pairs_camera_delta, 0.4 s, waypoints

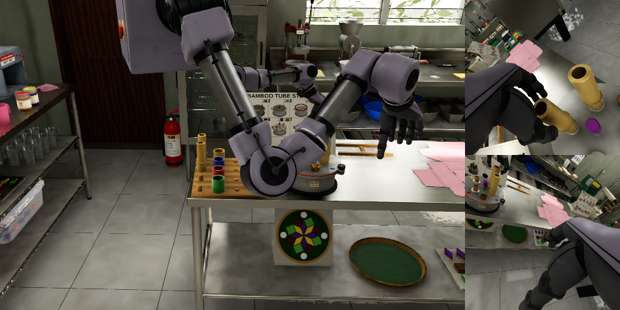R 373 -22 971, -1 90 43, 60 -34 73, 96, tips 15 -12 123, 26 105 124, 5 106 125, -16 106 122, -40 102 103. L 354 -110 1592, 0 91 42, -98 -8 18, 50, tips 15 -14 124, 23 -79 125, 5 -80 125, -11 -40 65, -27 -38 59. Base. Camera 806, 0 -90 -43

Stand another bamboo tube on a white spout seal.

R: thumb thumb_x=+0 thumb_y=+0 thumb_z=+0 index index_x=+0 index_y=+0 index_z=+0 ring ring_x=+0 ring_y=+0 ring_z=+0 | L: position x=-19 y=-35 z=-15 rotation rx=+0.1 ry=+2.4 rz=+1.0 grip=-1 thumb thumb_x=+0 thumb_y=+0 thumb_z=+0 index index_x=+0 index_y=+0 index_z=+0 middle middle_x=+0 middle_y=+1 middle_z=+0 ring ring_x=+0 ring_y=+0 ring_z=+0 little little_x=+0 little_y=+0 little_z=+1
